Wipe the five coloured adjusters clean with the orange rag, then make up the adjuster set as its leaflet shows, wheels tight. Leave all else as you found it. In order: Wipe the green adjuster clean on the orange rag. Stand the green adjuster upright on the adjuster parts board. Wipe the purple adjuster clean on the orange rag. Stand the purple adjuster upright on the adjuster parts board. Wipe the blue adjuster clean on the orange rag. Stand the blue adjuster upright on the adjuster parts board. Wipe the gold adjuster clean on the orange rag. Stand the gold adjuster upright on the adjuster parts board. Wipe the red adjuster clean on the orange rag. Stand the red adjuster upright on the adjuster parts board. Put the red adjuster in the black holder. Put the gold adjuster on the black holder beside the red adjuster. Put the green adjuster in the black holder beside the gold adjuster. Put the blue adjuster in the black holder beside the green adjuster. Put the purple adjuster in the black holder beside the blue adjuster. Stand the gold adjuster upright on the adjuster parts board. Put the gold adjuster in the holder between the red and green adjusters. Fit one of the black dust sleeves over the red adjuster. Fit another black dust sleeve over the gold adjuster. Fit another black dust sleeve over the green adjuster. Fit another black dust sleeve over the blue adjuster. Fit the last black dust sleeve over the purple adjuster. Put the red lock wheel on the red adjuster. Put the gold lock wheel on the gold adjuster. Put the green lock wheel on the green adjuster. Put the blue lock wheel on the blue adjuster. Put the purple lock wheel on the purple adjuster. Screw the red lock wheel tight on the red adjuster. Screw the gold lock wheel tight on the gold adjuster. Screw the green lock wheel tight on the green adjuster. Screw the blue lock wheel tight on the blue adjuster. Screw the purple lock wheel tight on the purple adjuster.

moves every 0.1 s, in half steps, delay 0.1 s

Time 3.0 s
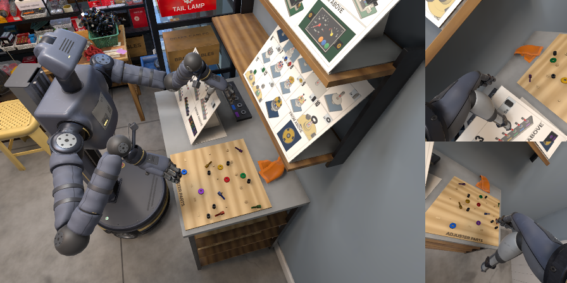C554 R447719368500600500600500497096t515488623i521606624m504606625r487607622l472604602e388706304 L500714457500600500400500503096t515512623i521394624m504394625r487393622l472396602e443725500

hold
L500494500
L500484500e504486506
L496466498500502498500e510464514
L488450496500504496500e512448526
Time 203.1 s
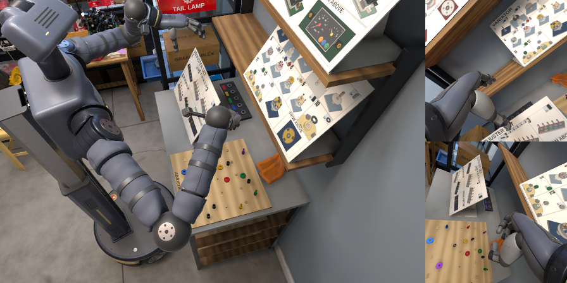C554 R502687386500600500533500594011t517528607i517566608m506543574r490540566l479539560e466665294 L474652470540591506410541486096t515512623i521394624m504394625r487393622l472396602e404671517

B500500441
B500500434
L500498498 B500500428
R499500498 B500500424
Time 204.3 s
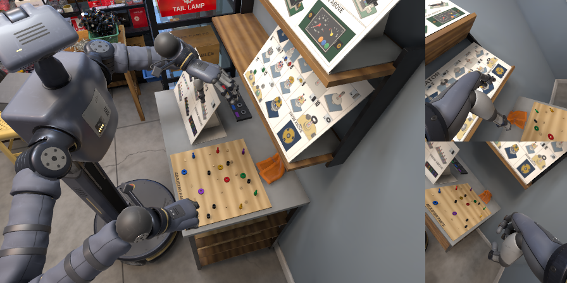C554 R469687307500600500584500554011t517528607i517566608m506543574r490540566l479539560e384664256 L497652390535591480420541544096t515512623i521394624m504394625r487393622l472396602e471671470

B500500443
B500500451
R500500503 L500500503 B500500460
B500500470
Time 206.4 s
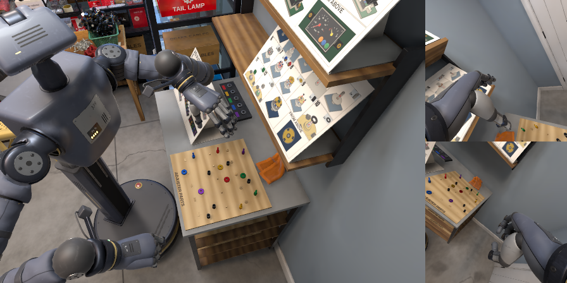C554 R451687290500600500593500538011t517528607i517566608m506543574r490540566l479539560e358665256 L494652367531591474430541558096t515512623i521394624m504394625r487393622l472396602e483671451

E656502
E650502
E633502
E608501
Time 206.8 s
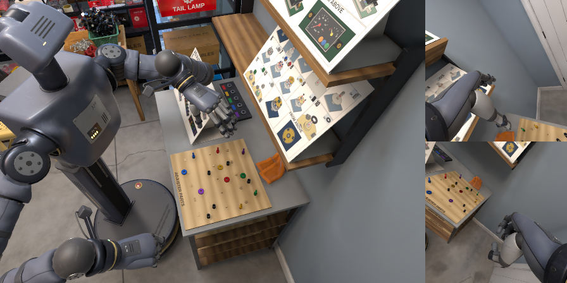C554 R451687290500600500593500538011t517528607i517566608m506543574r490540566l479539560e358665256 L494652367531591474430541558096t515512623i521394624m504394625r487393622l472396602e483671451

E576501
hold
hold
hold
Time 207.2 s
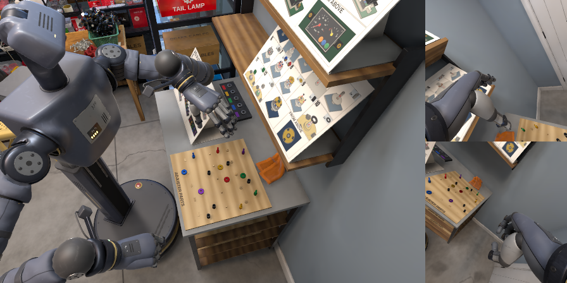C554 R451687290500600500593500538011t517528607i517566608m506543574r490540566l479539560e358665256 L494652367531591474430541558096t515512623i521394624m504394625r487393622l472396602e483671451

hold
hold
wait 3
L500504500
L500512496501498503500e500496504
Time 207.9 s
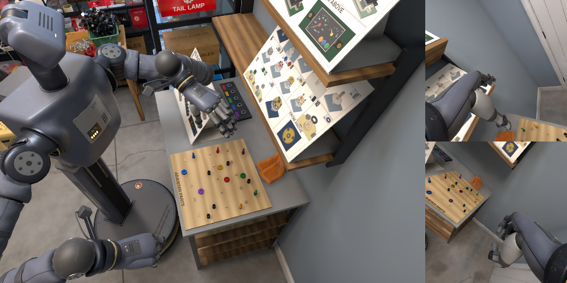C554 R451687290500600500593500538011t517528607i517566608m506543574r490540566l479539560e358665256 L494652367531591474430541558096t515512623i521394624m504394625r487393622l472396602e483671451

L499522491502496505500e502490507
L500532489502494505500e501486509
L500544489504490508500e503484516
L501556492505488510500e501482515
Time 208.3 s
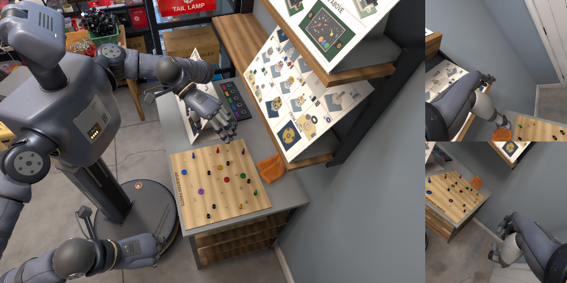C554 R451687290500600500593500538011t517528607i517566608m506543574r490540566l479539560e358665256 L494659365528593477425536556096t515512623i521394624m504394625r487393622l472396602e483669453

L504568495504486512500e499480519
L506578500504484512500e499478525
L509588510505480515500e499474527
L513594517507476515500e500474530
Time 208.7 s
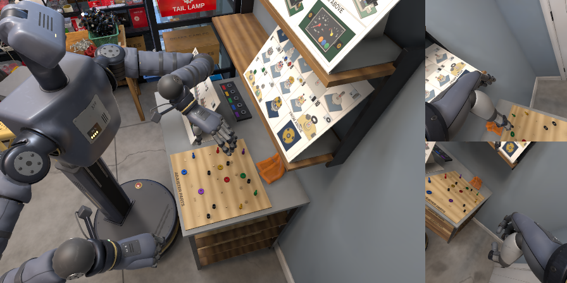C554 R451687290500600500593500538011t517528607i517566608m506543574r490540566l479539560e358665255 L495676365522596484416527547096t515512623i521394624m504394625r487393622l472396602e483664458

L515600529507472515500e499472527
L516606542505470515500e496472535
L519606554505468517500e493478536
L519604564505466515500e493478536
